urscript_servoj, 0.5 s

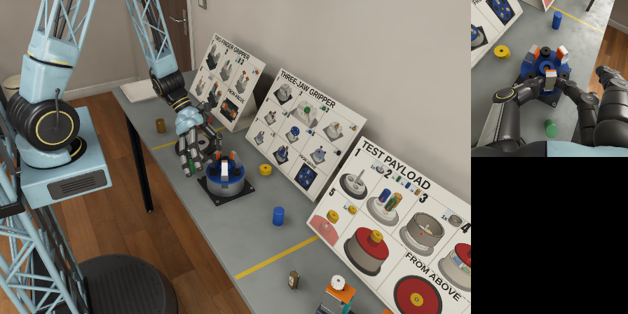R joints -20 26 -6 144 96 -43 67, 492 -84 106, 25 -66 -71, -89 -44 11, 11, tips 0 -18 174, 30 94 176, 0 16 176, -30 95 176. Torso joints 537. Camera 154 -910 784, 36 71 -61, 89 -45 0
servoj([-0.3570, 0.4472, -0.0973, 2.5209, 1.6726, -0.7429, 1.1660])
rq_move(237)
set_thumb([0.000, -0.018, 0.174])
set_index([0.030, 0.094, 0.176])
set_middle([0.000, 0.016, 0.176])
set_ring([-0.030, 0.095, 0.176])
set_torso([0.537])

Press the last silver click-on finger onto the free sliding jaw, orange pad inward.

servoj([-0.3566, 0.4382, -0.0965, 2.5212, 1.6796, -0.7450, 1.1543])
rq_move(255)
set_thumb([0.000, 0.011, 0.159])
set_middle([0.000, -0.023, 0.155])
set_ring([-0.030, 0.094, 0.176])
